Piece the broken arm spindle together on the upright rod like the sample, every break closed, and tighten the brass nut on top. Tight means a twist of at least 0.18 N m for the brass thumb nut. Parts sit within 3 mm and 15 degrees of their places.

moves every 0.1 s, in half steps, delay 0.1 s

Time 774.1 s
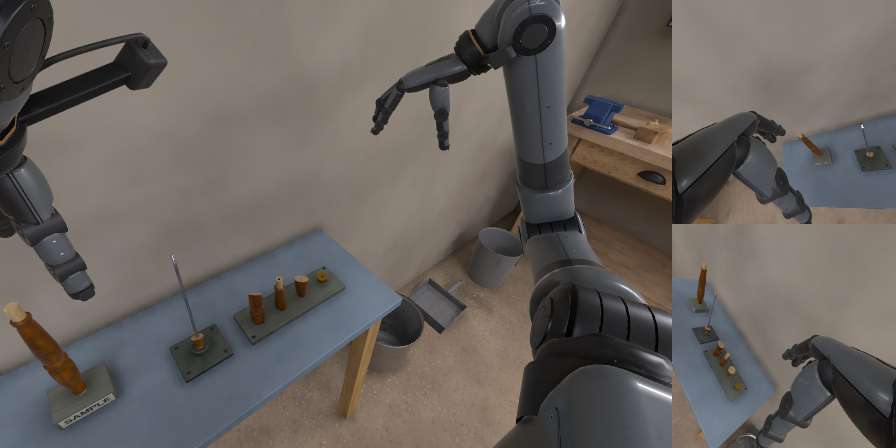C539 R537559388500600499410500543096t517487622i529606624m506607625r482607621e600587361 L442554301500600500590500457096t517513622i529394623m506393625r482393621e451534206

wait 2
Rr501490501
Rr504458495
Rr505437468
Rr504447448
Rr501474453
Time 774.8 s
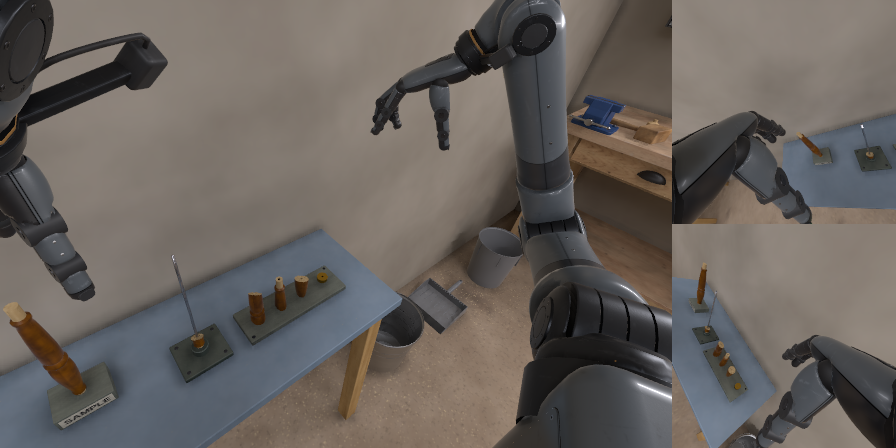C539 R537559388500600499410500543096t517487622i529606624m506607625r487553605e600587361 L442554301500600500590500457096t517513622i529394623m506393625r482393621e451534206

hold
Rr500500492
Rr500500497
B501500495
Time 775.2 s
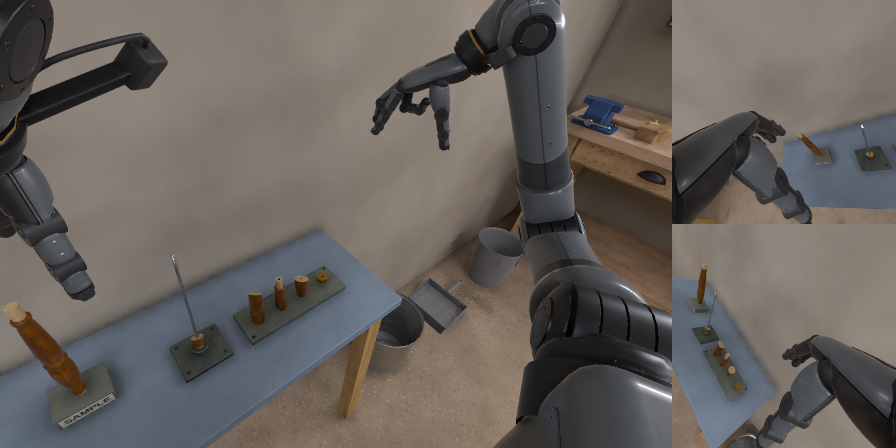C539 R537559388500600499410500543096t517487622i529606624m506607625r487540568e600587361 L442554301500600500590500457096t517513622i529394623m506393625r482393621e451534206

B505500482
R502500501 B510500464
L500502504 B514499447
L501502507 B516499437
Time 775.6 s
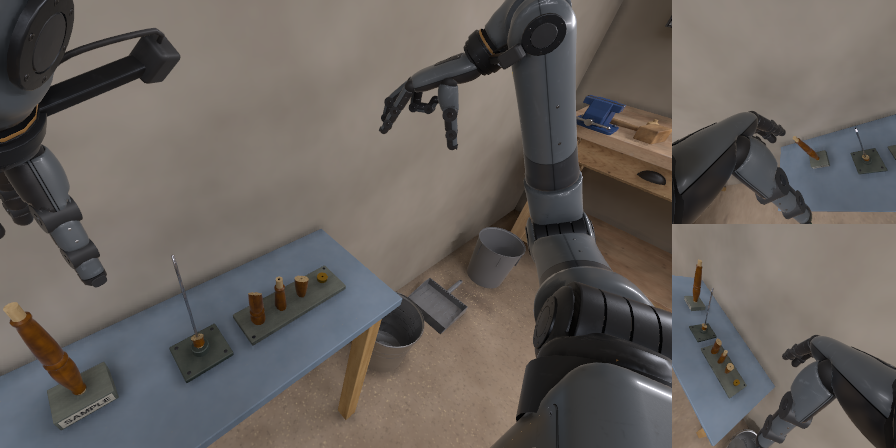C539 R545558390500600500413500549096t517487622i529606623m506607625r487540567e608587358 L444554309500600500587500451096t517513622i529394623m506393625r482393621e445534218

R503502504 B518499433
B518499436
L501498498 B516499441
B512499453
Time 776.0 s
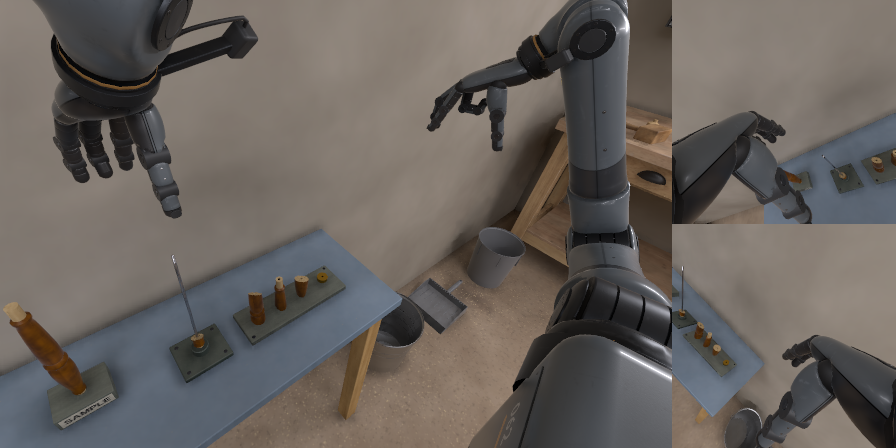C539 R566559395499600499423500563096t517487622i529606623m506607625r487540567e620587353 L452554333500600500577500436096t517513622i529394623m506393625r482393621e438534238

B509500469
R499498497 L500498496 B504500487
L496498494
hold
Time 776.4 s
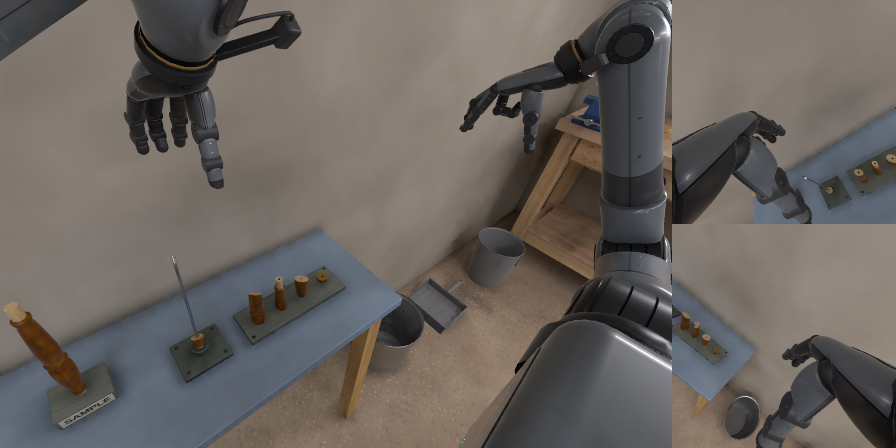C539 R579559396499600499430500571096t517487622i529606623m506607625r487540567e628587348 L459554346500600500570500429096t517513622i529394623m506393625r482393621e436533253

hold
hold
L501502503
hold
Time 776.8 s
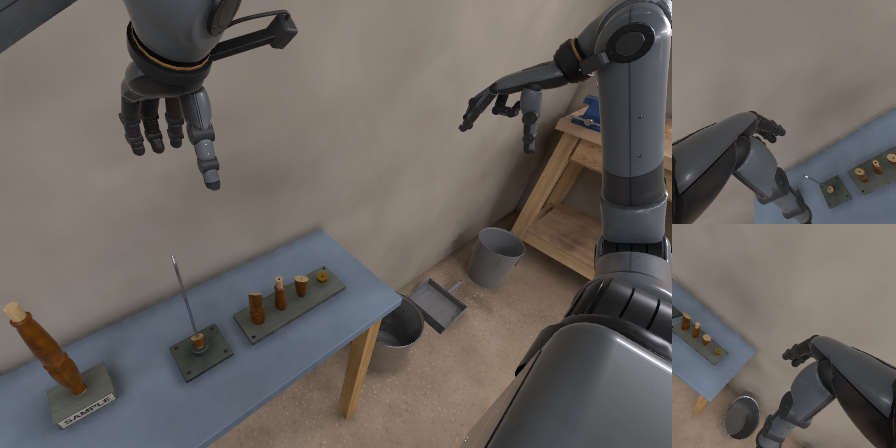C539 R578559395499600500429500571096t517487622i529606623m506607625r487540567e628587348 L459554345500600500570500429096t517513622i529394623m506393625r482393621e435534252

hold
hold
R498500499
Rt500502501i500498501m500498500 L500502500
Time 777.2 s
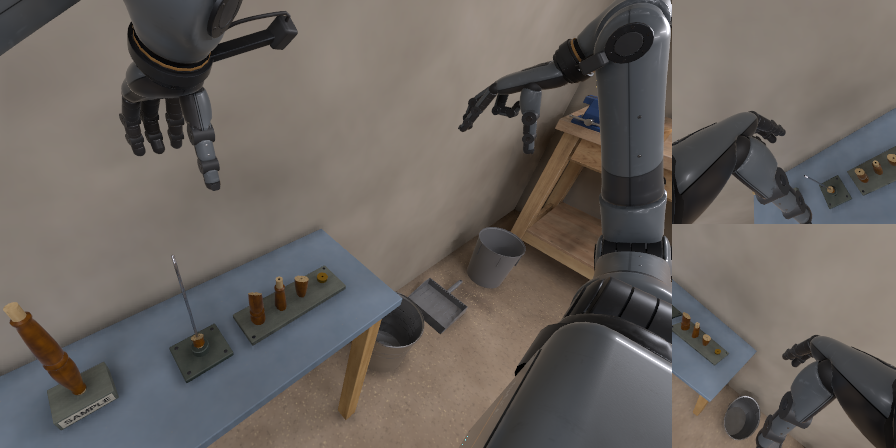C539 R578559395499600500429500571096t517487622i529606623m506607625r487540567e628587348 L459554345500600500570500429096t517513622i529394623m506393625r482393621e435534252

R486514497500502500500t500507502i499493501m500492500e513498486 L493520492505498494500
R468532493500504500500t500511502i499489501m500488500e526496473 L485542481512498488500
R445552489500506500500t500510501i499488500m500488500e522506473 L473564469519498483500
R431564487500508500500t500512500i499489500m500488500e512518479 L464580460522496477500
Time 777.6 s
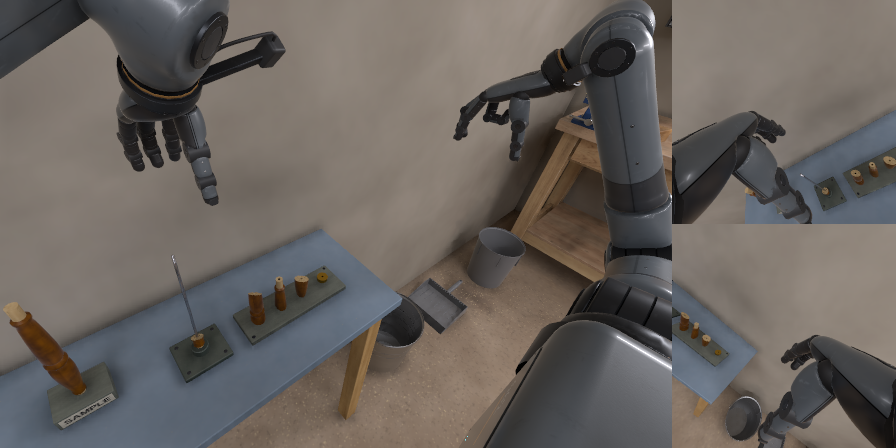C539 R573564395500600499431500572085t517495624i528597625m506598625r487540567e630587345 L457560343506600506571500429096t517513622i529394623m506393625r482393621e432537248

R424572488500510500500t500510500i499488500m500488500 L459588460524496474500
R421574488500510500500t500511500i499488500m500488500 L461590461526496475500
R422572491502510501500t500512500i499490500m500489500 L463590462527494476500
R422572491502512501500t500505500i500499500m500499500 L466590461527494476500
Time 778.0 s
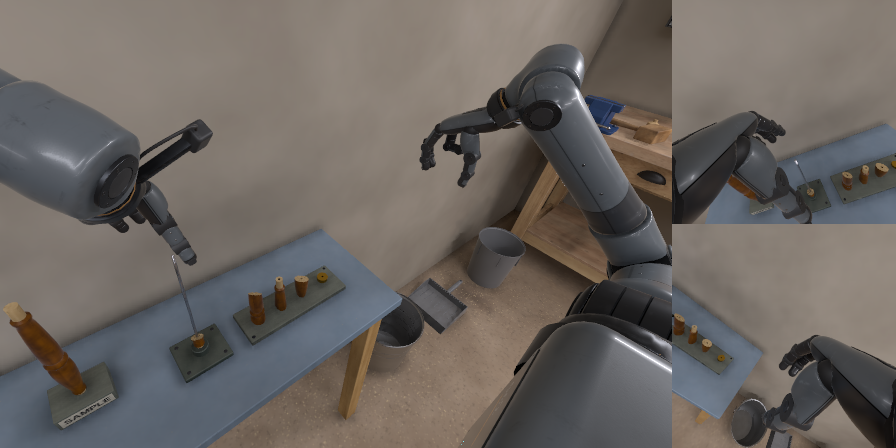C539 R554581392500600499437501578055t517510624i527581625m506582625r487540567e632589342 L448581334525593528574501432096t517513622i529394623m506393625r482393621e424554221

R423572489501516503500t500499500i500499500m500499500 L466590461526496475500
R423574489501518503500t500502500i500498500m500498500 L464590460527496476500
R420572490502522501500 L464592460527496476500
R418570491500526500500i500498500 L464588460527496476500
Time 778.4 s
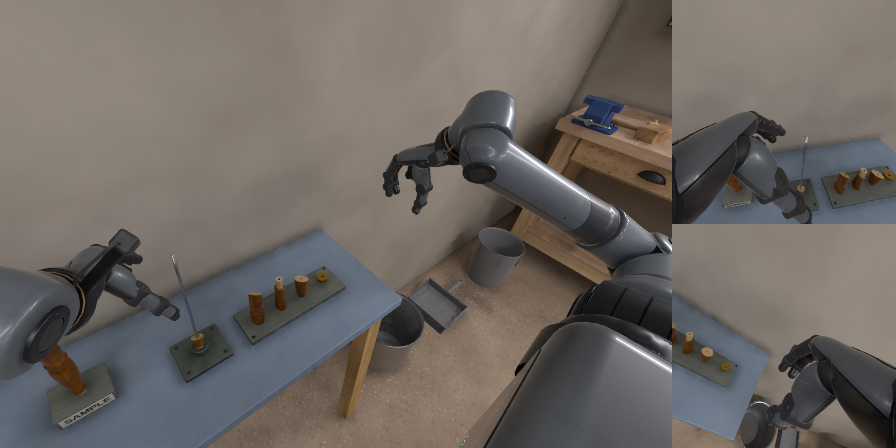C539 R537597390500600499448500586049t517513624i526578625m506579625r487540567e631583346 L441601326540579546576500435096t517513622i529394623m506393625r482393621e427562200

R427562494500526500500t500504500i500498500m500498500 L468578465524496478500
R443550494501524503500t500511499i500494500m500494499r500500498 L472570471522496482500
R453544497501524503500t500501500i500501500m500500499r500501500e461448539 L479564474519498485500
R456542499501526503500i500502500m500501500e450482543 L483556476518498486500
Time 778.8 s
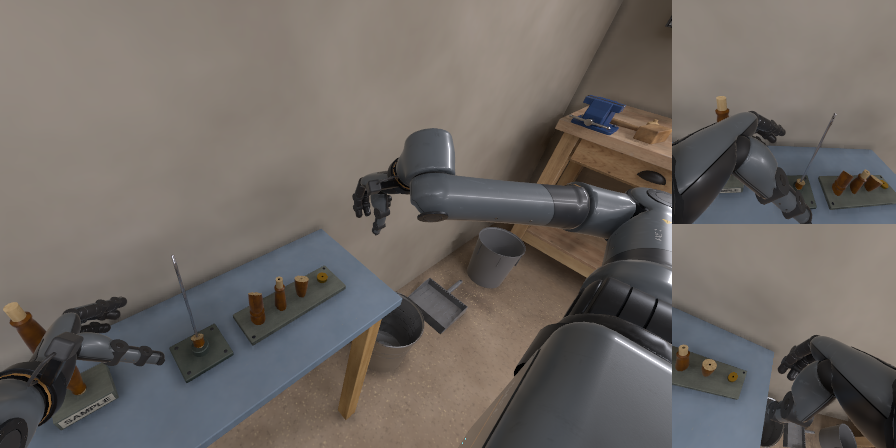C539 R524609388500600499465501594038t517520624i526575625m506575624r487540566e624569355 L435616320549565559577500436096t517513622i529394623m506393625r482393621e432567190

R454540498502528501500r500500501e439530544 L483550481515496487500e508528484
R452544494502530501500i500501500 L482550482514496489500e527590471
R444548495500532500500 L480546486513496491500
R439554493500536500500 L480544481512496490500
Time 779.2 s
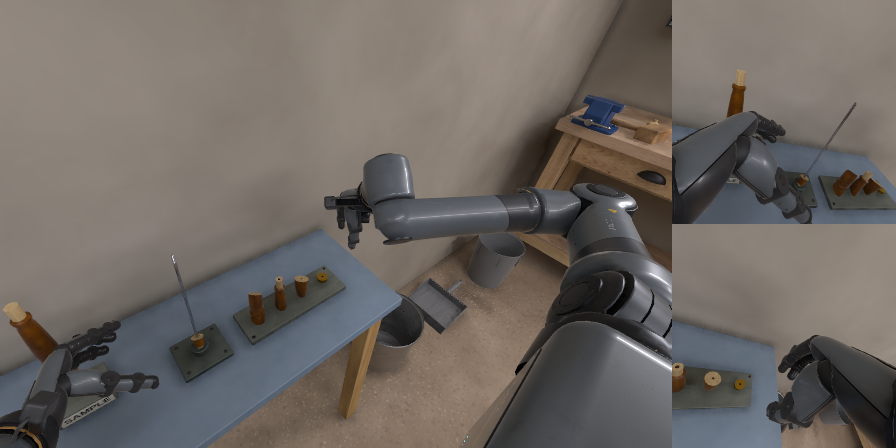C539 R513619388499600499487501599045t517516624i526578625m506578624r487540567e608581364 L432626316552554566578500438096t517513622i529394623m506393625r482393621e437584184

R436554489502536501500 L486522487507498495500
R438556490500536500500
R443554494500536500500
R449552495500534500500 L503498504
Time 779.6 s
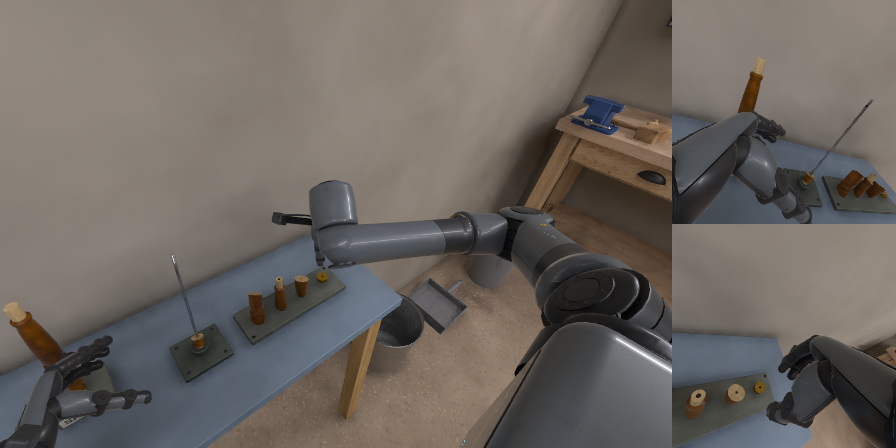C539 R501629386499600500511500599045t517516624i526578625m506578624r487540567e592592367 L430629314553551568579500439096t517513622i529394623m506393625r482393621e441592182

R459552493502530501500
R468550493502524501500
R479548497500518500500
R490540502500514500500e481512493 L502500501
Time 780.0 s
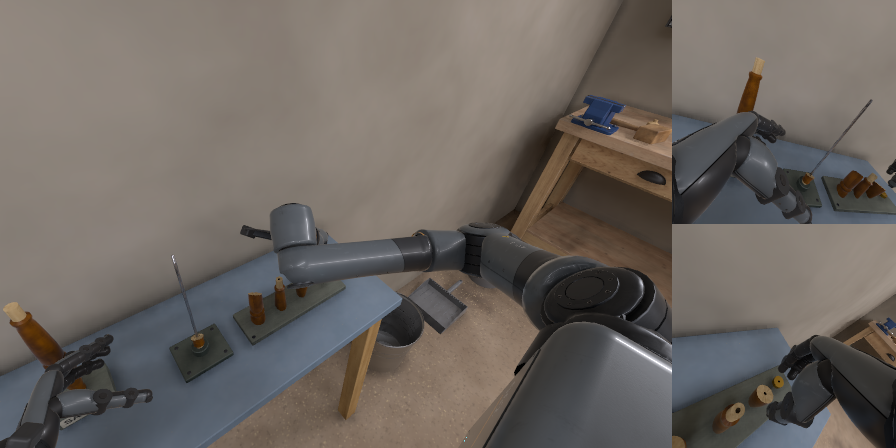C539 R492642385500600500533500594045t517516624i526578625m506578624r487540567e575603364 L430629315553551568579500439096t517513622i529394623m506393625r482393621e441592182

R497522501
hold
hold
hold
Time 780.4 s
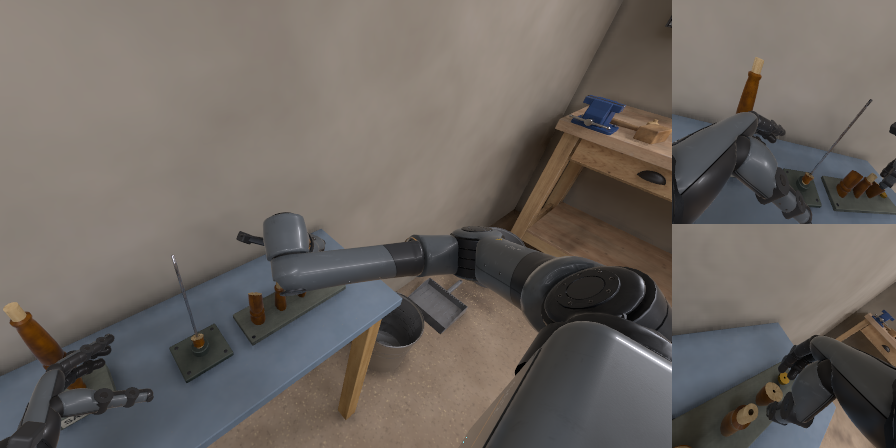C539 R492645385499600500536500593045t517516624i526578625m506578624r487540567e574603364 L430629315553551568579500438096t517513622i529394623m506393625r482393621e441592182

R501522503t500502500i500499500m500499500
R502542505t500506500i500495500m500495500
R503546504
R500538500t500505500i500495500m500495500
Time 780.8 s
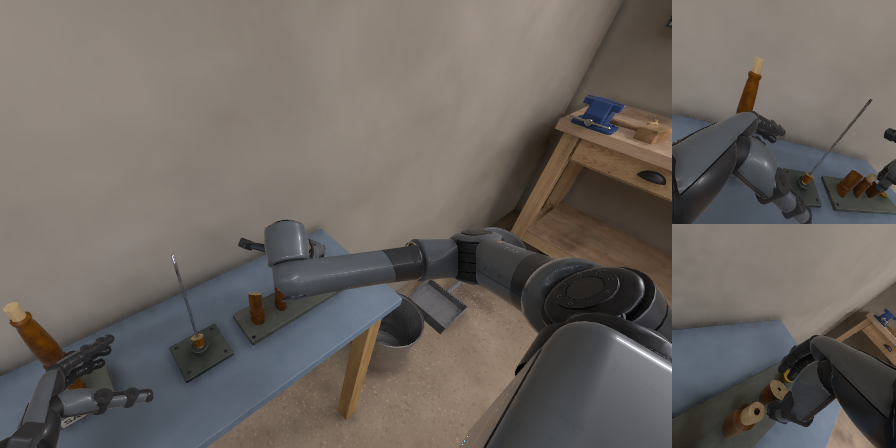C539 R492650386500600500536500593040t517519624i526575625m506575624r487540567e574604363 L430629315553551568579500438096t517513622i529394623m506393625r482393621e441592182

R500530500t500505500i500495500m500495500
R501518503t500505500i500495500m500495500
R501508503t500505500i499495500m500495500
Rt500500499i499495500m500495500
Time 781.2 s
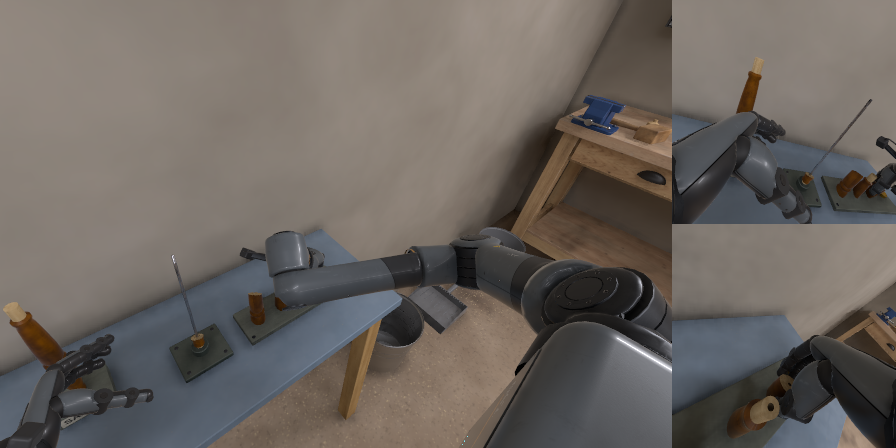C539 R492656386499600500536500593030t517523624i526569625m506569624r487540567e574606362 L430629315553551568579500438096t517513622i529394623m506393625r482393621e441592182

Ri499495500m500495500
Ri499494500m500495500
Ri499494500m500501500
R500496500t500504499i500498499m500499499
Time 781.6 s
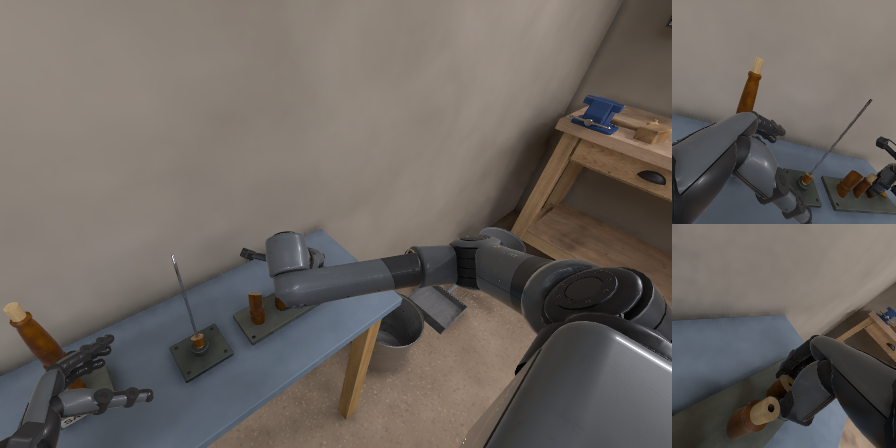C539 R492656386499600500536500593026t517521623i525564625m506564625r487540567e574606362 L430629315553551568579500438096t517513622i529394623m506393625r482393621e441592182

R500486500500496500500t501513498i500496498m500496498r500500498
R502472501500492500500t502520496i499493497m500491497r500500497
R502450501500486500500t501515497i500494498m500494498e515474516
R500432500500478500500t501515497i499493498m500494498r500500497
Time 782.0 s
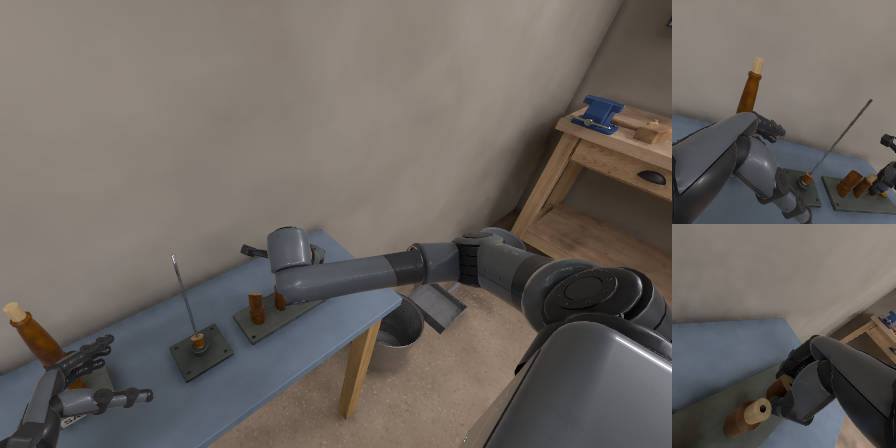C539 R492650386499600500530500595023t517524623i525564625m506564624r487540564e576604364 L430629315553551568579500438096t517513622i529394623m506393625r482393621e441592182

R495422496500470500500t501516496i499492497m500493497r500500497
R489420490500466500500t502518496i499491498m500492497
R483426485500466500500t502519495i499491497r500500497
R476434480500464500500m500491497
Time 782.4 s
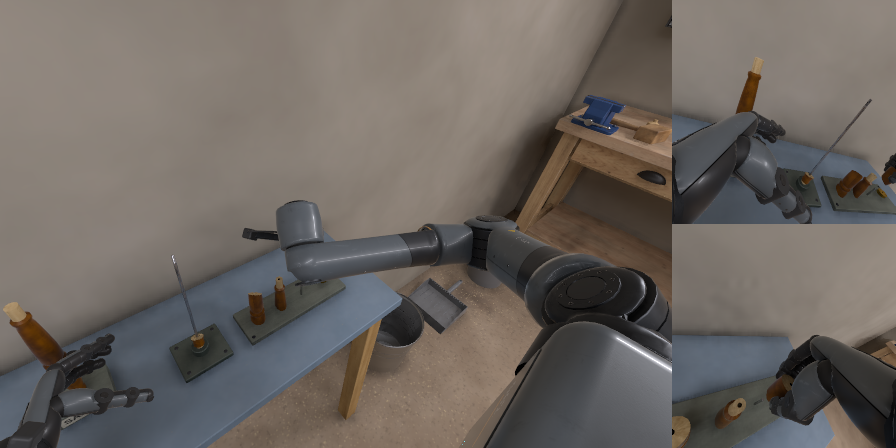C539 R490633384499600501507499600023t517524623i525564625m506564624r487540561e579597367 L431629315553551568579500438096t517513622i529394623m506393625r482393621e441592182

R474440476500464500500i499490497r500500497e500468513
R475440479500464500500r500501497
R473442478498464499500
R471442477498464499500
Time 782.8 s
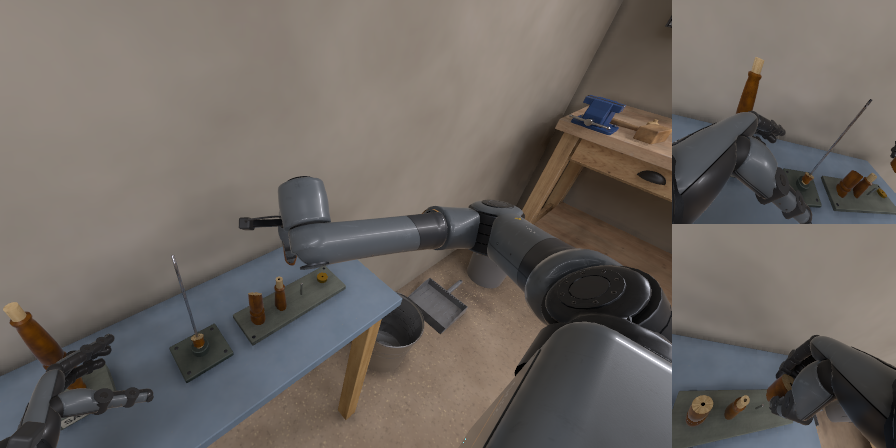C539 R484621379500600500480500598023t517524623i525564625m506564624r487541558e578590370 L431629315553551568579500438096t517513622i529394623m506393625r482393621e441592182

R470442474499464502500m500491496r500501499
R470446474499464502500
R468452474500464500500
R465456472500464500500
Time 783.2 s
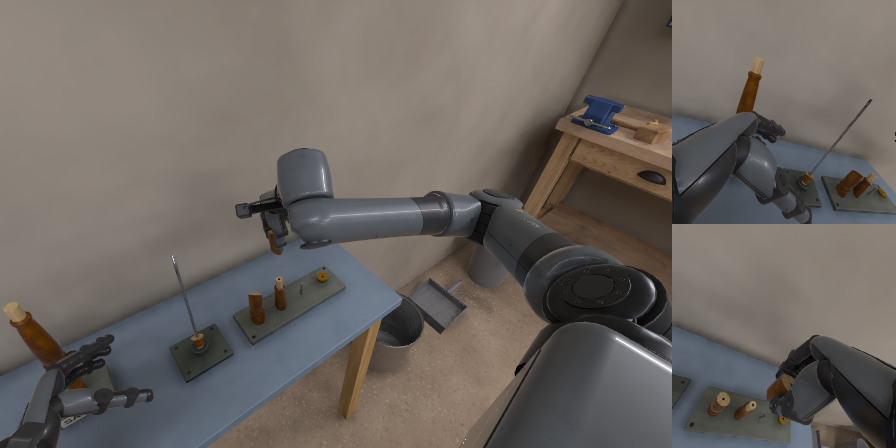C539 R479610374499600500457500590023t517524623i525564625m506564624r487542557e576587371 L431629315553551568579500438096t517513622i529394623m506393625r482393621e441592182

R463458471500466500500
R462460473500466500500
R458462468499464502500
R458462464499464502500e468478502
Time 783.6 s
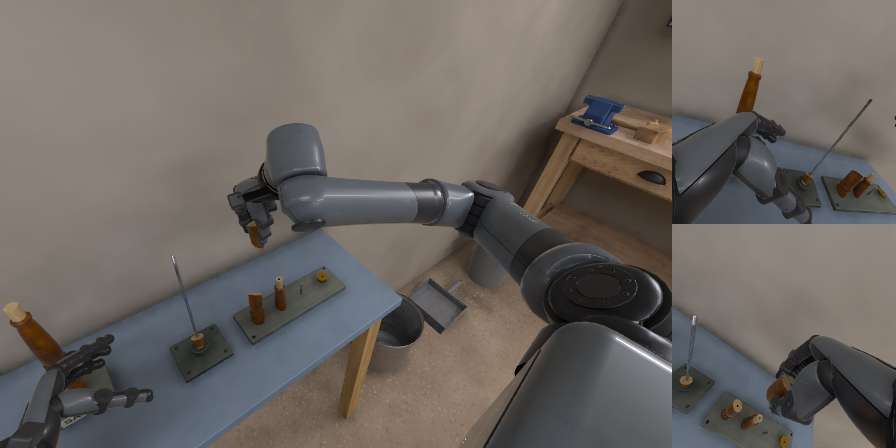C539 R470601368500600500435500576023t517524623i525564625m506564624r487542557e571584372 L430629315553551568579500438096t517513622i529394623m506393625r482393621e441592182

R455462460500464500500
R453462459500464500500
R453464459499464502500
R455466460499464502500
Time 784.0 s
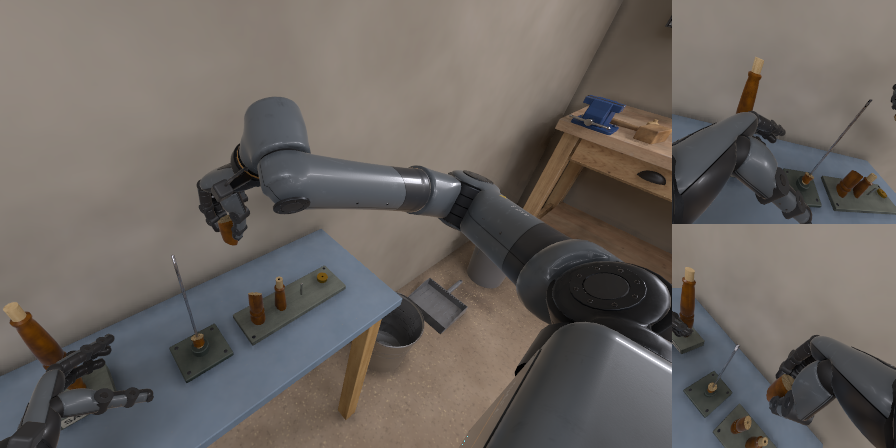C539 R460593359500600500416500555023t517524623i525564625m506564624r487542557e563580372 L430629315553551568579500438096t517513622i529394623m506393625r482393621e441592182

R456470459499464502500
R454470458500466500500
R457472461500468500500
R462476468499472502500
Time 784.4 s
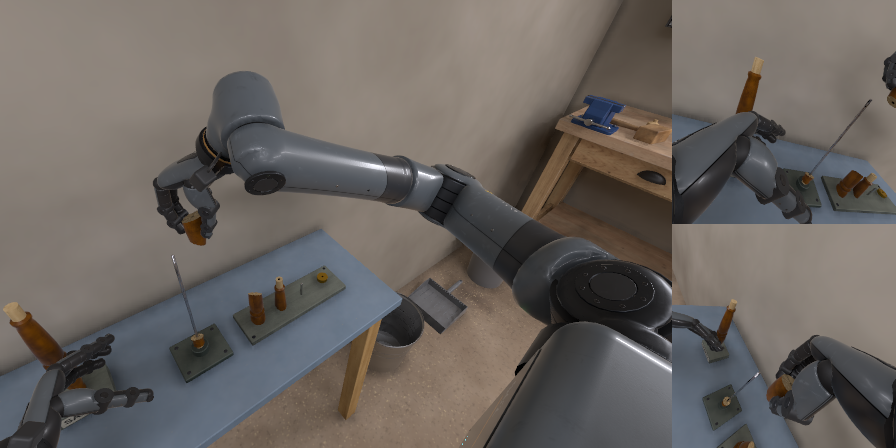C539 R451586351500600500405500531023t517524623i525564625m506564624r487542557e553577370 L431629315553551568579500438096t517513622i529394623m506393625r482393621e441592182

R469486476499476502500
R478496481500480500500
R486508487500484500500
R492512494499490502500
